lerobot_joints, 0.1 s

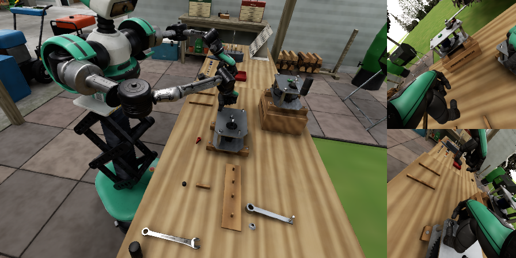R joints 89 13 -83 67 102 -62 -36, 542 97 960, 0 0 -100, 8 100 0, 11, tips 19 29 107, 18 66 108, 6 44 71, -10 41 63, -21 40 57. L joints 88 75 -74 120 60 -79 61, 500 300 1023, 0 0 -100, -97 -26 0, 16, tips 17 -25 106, 17 -68 107, 6 -43 74, -10 -40 66, -21 -39 60. Torso joints 256. Base. Camera 662 -687 1447, -24 74 -62, 94 35 5
{"right_j1.pos": 89.4, "right_j2.pos": 12.8, "right_j3.pos": -82.5, "right_j4.pos": 67.4, "right_j5.pos": 102.2, "right_j6.pos": -61.7, "right_j7.pos": -36.0, "right_grip.pos": 12, "right_thumb_x.pos": 18.6, "right_thumb_y.pos": 28.7, "right_thumb_z.pos": 106.5, "right_index_x.pos": 18.3, "right_index_y.pos": 66.0, "right_index_z.pos": 107.7, "right_middle_x.pos": 6.5, "right_middle_y.pos": 44.2, "right_middle_z.pos": 71.3, "right_ring_x.pos": -10.1, "right_ring_y.pos": 41.2, "right_ring_z.pos": 63.4, "right_little_x.pos": -21.0, "right_little_y.pos": 39.8, "right_little_z.pos": 57.3, "left_j1.pos": 88.1, "left_j2.pos": 75.1, "left_j3.pos": -73.5, "left_j4.pos": 120.1, "left_j5.pos": 60.5, "left_j6.pos": -79.4, "left_j7.pos": 60.6, "left_grip.pos": 17, "left_thumb_x.pos": 17.3, "left_thumb_y.pos": -24.9, "left_thumb_z.pos": 106.4, "left_index_x.pos": 17.1, "left_index_y.pos": -68.4, "left_index_z.pos": 107.4, "left_middle_x.pos": 6.4, "left_middle_y.pos": -43.3, "left_middle_z.pos": 74.1, "left_ring_x.pos": -9.9, "left_ring_y.pos": -40.2, "left_ring_z.pos": 66.1, "left_little_x.pos": -21.3, "left_little_y.pos": -38.9, "left_little_z.pos": 59.7, "t1.pos": 256.4, "forward.pos": 0.0, "left.pos": 0.0, "turn_left.pos": 0.0}

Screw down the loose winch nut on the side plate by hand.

{"right_j1.pos": 89.4, "right_j2.pos": 12.8, "right_j3.pos": -82.5, "right_j4.pos": 67.4, "right_j5.pos": 102.2, "right_j6.pos": -61.6, "right_j7.pos": -36.0, "right_grip.pos": 10, "right_thumb_x.pos": 7.6, "right_thumb_y.pos": 29.7, "right_thumb_z.pos": 106.5, "right_index_x.pos": 28.3, "right_index_y.pos": 63.0, "right_index_z.pos": 107.7, "right_middle_x.pos": 6.5, "right_middle_y.pos": 44.2, "right_middle_z.pos": 70.5, "right_ring_x.pos": -10.1, "right_ring_y.pos": 41.2, "right_ring_z.pos": 62.6, "right_little_x.pos": -21.4, "right_little_y.pos": 39.8, "right_little_z.pos": 57.4, "left_j1.pos": 88.1, "left_j2.pos": 75.1, "left_j3.pos": -73.5, "left_j4.pos": 120.1, "left_j5.pos": 60.5, "left_j6.pos": -79.4, "left_j7.pos": 60.6, "left_grip.pos": 17, "left_thumb_x.pos": 17.4, "left_thumb_y.pos": -24.8, "left_thumb_z.pos": 106.4, "left_index_x.pos": 17.1, "left_index_y.pos": -68.3, "left_index_z.pos": 107.5, "left_middle_x.pos": 5.8, "left_middle_y.pos": -43.5, "left_middle_z.pos": 74.4, "left_ring_x.pos": -10.0, "left_ring_y.pos": -40.2, "left_ring_z.pos": 66.1, "left_little_x.pos": -21.2, "left_little_y.pos": -39.0, "left_little_z.pos": 59.7, "t1.pos": 256.4, "forward.pos": 0.1, "left.pos": -0.1, "turn_left.pos": 0.0}
